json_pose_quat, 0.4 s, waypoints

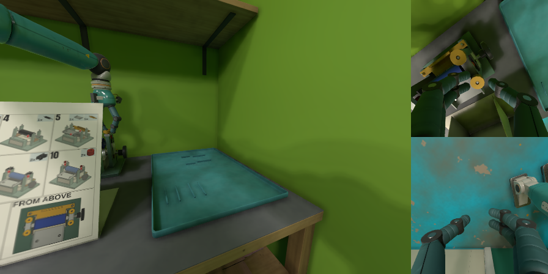R -83 -337 347, 0 0 -100, 34 94 0, 33, tips 0 -26 146, 12 24 147, -12 24 147. L 267 717 974, 0 0 -100, 54 -84 0, 31, tips 0 24 145, 12 -24 146, -12 -24 146. Base. Head 46 11. Camera 170 67 1047, 68 70 -19, 72 -70 0
{"right": {"position": [-0.083, -0.337, 0.347], "rotation": [0.000, 0.174, 0.985, 0.000], "gripper": 0.033, "thumb": [0.000, -0.026, 0.146], "index": [0.012, 0.024, 0.147], "middle": [-0.012, 0.024, 0.147]}, "left": {"position": [0.267, 0.717, 0.974], "rotation": [0.001, -0.960, -0.279, -0.003], "gripper": 0.031, "thumb": [0.000, 0.024, 0.145], "index": [0.012, -0.024, 0.146], "middle": [-0.012, -0.024, 0.146]}, "base": [0.000, 0.000, 0.000], "head": [0.801, 0.192]}

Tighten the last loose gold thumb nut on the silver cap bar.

{"right": {"position": [-0.083, -0.336, 0.347]}, "left": {"position": [0.266, 0.718, 0.974], "rotation": [0.001, -0.931, -0.365, -0.002], "gripper": 0.033, "thumb": [0.000, 0.025, 0.145], "index": [0.012, -0.025, 0.146], "middle": [-0.012, -0.025, 0.147]}, "head": [0.801, 0.191]}
